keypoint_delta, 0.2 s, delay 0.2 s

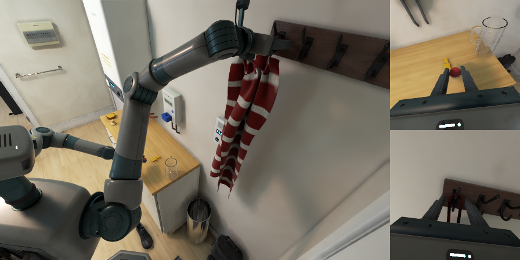R 268 144 626, 77 14 62, 63 -5 -77, 64. L -337 997 853, 66 64 39, 50 0 -86, 36. Camera 1099, 2 64 77, 100 -3 0

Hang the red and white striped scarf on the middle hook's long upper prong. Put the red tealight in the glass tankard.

R480442482499534487487538502 L488488500496501503506502490
